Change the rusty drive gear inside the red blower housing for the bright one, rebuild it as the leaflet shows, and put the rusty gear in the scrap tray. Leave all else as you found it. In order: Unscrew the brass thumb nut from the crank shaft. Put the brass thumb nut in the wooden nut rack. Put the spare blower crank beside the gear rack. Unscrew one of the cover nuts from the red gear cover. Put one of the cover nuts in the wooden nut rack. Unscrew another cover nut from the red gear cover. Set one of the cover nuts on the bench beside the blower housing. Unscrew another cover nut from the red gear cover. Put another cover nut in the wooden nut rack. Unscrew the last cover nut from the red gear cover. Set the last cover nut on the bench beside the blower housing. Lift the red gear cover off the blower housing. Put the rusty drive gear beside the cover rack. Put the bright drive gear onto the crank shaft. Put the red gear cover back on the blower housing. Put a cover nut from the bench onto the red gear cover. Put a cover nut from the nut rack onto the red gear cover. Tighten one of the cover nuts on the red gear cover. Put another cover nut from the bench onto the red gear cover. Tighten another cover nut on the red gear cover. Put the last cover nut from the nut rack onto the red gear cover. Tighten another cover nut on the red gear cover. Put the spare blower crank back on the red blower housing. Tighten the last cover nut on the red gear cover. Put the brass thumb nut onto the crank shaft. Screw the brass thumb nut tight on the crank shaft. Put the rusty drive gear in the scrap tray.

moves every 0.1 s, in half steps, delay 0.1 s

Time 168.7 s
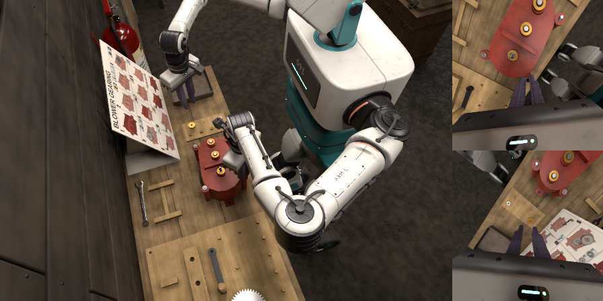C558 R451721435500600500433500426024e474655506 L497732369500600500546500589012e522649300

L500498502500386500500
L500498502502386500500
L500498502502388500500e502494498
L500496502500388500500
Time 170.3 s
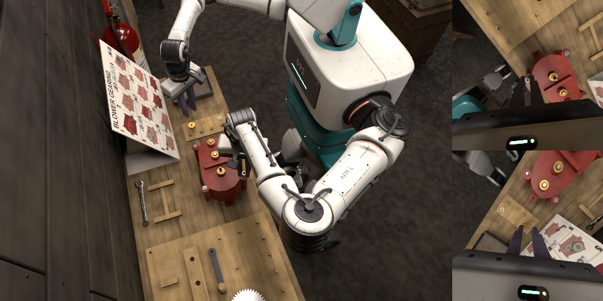C558 R452722424501600500433500426024e470655497 L498727366500600500403500522012e526645298

R516512391 L525540442500596500500e550520463
R514526417 L518564457500574500500
R510538447 L511584474498550500500
R502544476 L505584487498526500500
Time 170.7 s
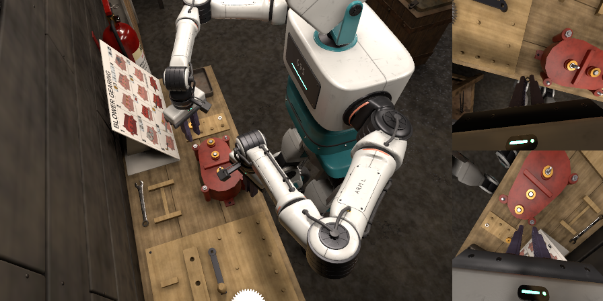C558 R456726402500600501433500426024e466657476 L503736355500600501437499578012e536651289

R499538494 L501570496
R500522500 L500552500
L500536500
L500520500
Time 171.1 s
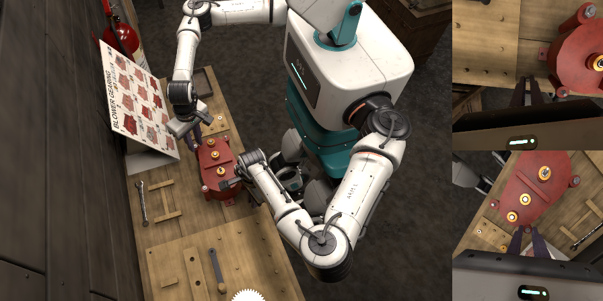C558 R456734398500600500433500426024e465661473 L503751353500600500447500585012e535659289

hold
R500500500500502500500
hold
R500500500500500500500
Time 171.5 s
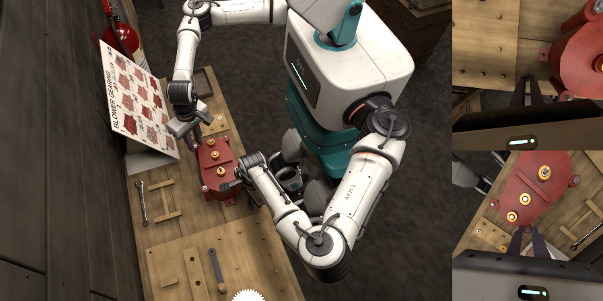C558 R456734399500600500432500427024e465661473 L503754353500600500447500584012e534660290

R502500500500500500476 L500500500500500500515
L500500500500500500512
R500500500
hold
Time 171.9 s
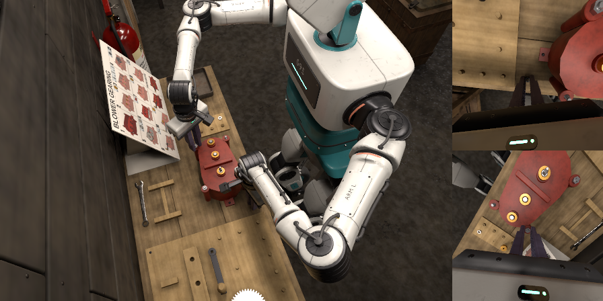C558 R457734398500600500432500427013e465661473 L503754353500600500446500584013e534660290

hold
hold
R500500500500492500500 L500496500500502500500
R500500500500452500500 L500474500500516500500
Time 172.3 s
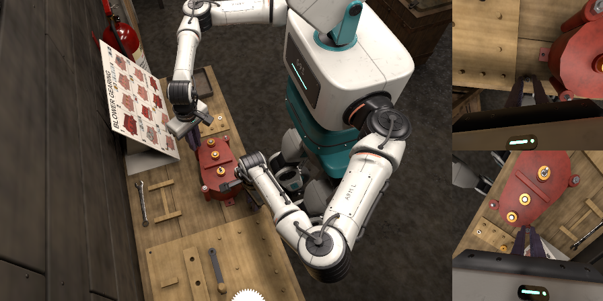C558 R457734398500600500432500426012e465661473 L503754353500600500447500585024e534660290

R500500500500408500500 L500452500500534500500
R500500500500390500500 L500440500500566500500e507458497
R500500500500386500500 L500440500500596500500e509454496
R500500500500386500500 L497444495500608500500
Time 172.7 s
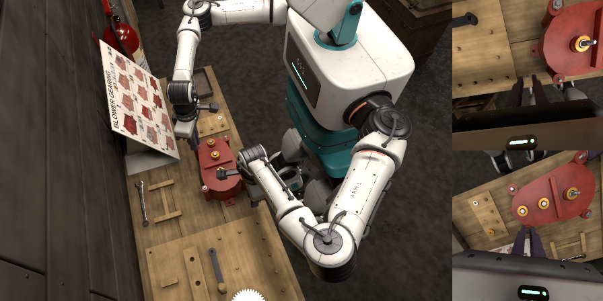C558 R457734399500600500493500400012e465661473 L503743353500600500482500598024e536655289

R500500500500386500500 L492452488500610500500
R500500500500386500500 L485460481500612500500
R500500500500386500500 L480466476498612500500e513482496
R500500500500386500500e500494500 L475472471498612500500e511484498
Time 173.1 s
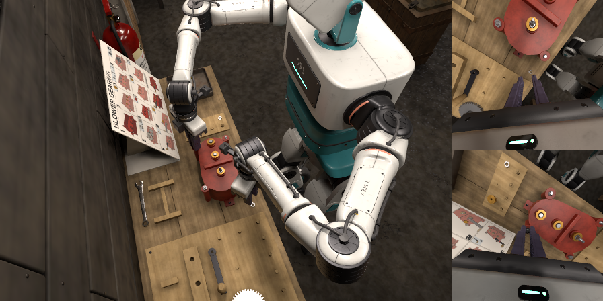C558 R457734399500600500571500430012e465660473 L501733350500600501561500579024e539649287

R500500500500386500500 L472476464500612500500e515492495
R500500500500386500500 L469478460500610500500e516498493
R500500500500386500500 L467480457500610500500e511500496
R502500500500386500500 L467482459500612502500e511498496
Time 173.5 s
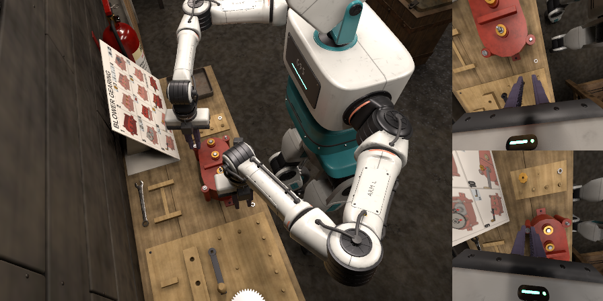C558 R456733399500600500600500509012e465660473 L495728342500600501600500508024e543647286

R502500500500386500500 L467482459500612502500
R502500500500386500500 L467482457500612502500
R502500500502386500500 L467482457500610502500
R502500500502386500500 L471484462498600502500e500498500
